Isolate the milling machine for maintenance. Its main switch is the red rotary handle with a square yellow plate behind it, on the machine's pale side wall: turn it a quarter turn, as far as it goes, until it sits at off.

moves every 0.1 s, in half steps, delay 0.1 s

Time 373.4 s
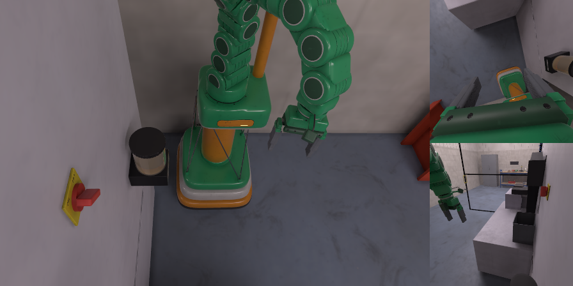C555 R561676364488599489401489507094e530593426

hold
R491496493497502507500
R478492485492504515500
R464488477487504522500
R455484472484504529500
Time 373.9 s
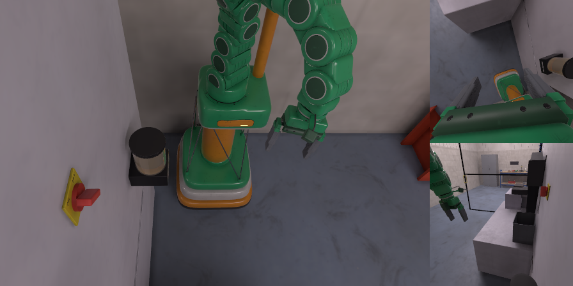C555 R557675362481597485402482509094e533593426

R453480469483506533500
R453478469483508533500
R451476469483506533500
R449474467483506535500
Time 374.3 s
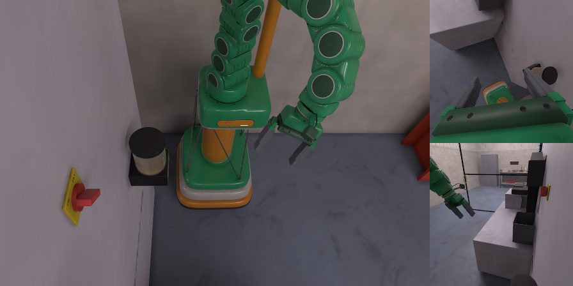C555 R546670354456586474410459518094e545591429

R446472464485508535500
R442470462487510534490
R433466460487514532500
R426464453487516532491
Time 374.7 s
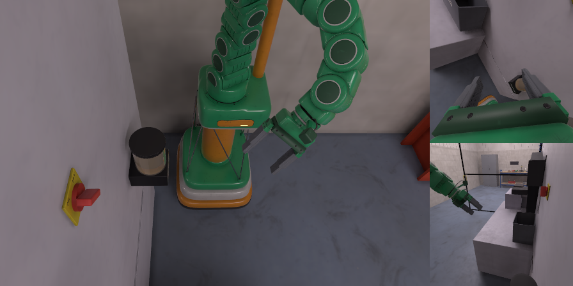C555 R535665347437572470422443528084e553592427

R418466450486518530500
R411466449488520530492
R409462449488522528500
R411462447486520528492
